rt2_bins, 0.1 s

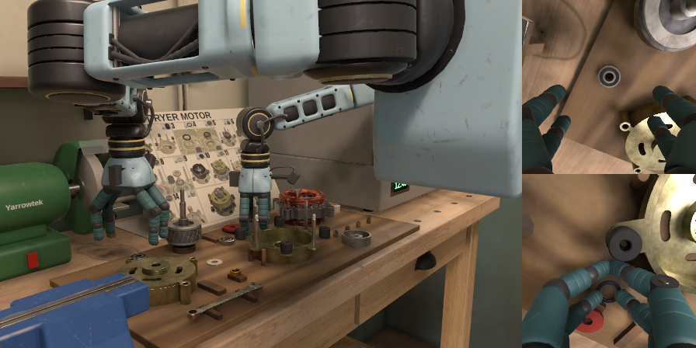R 505 -106 31, -1 0 -100, -59 81 1, 0, tips 19 -5 130, 19 6 130, -19 14 131, -19 -15 131. L 559 153 75, 0 0 -100, -88 -48 0, 87, tips 18 52 131, 19 -51 131, -19 -51 131, -19 51 131. Base. Camera -135 573 318, 67 -72 -18, -74 -68 0

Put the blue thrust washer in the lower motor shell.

0 127 128 140 128 128 128 255 128 123 130 128 135 131 128 134 131 128 122 131 128 128 128 128 128 128 56 128 128 128 128 128 128 128 128 128 128 128 128 128 128 128
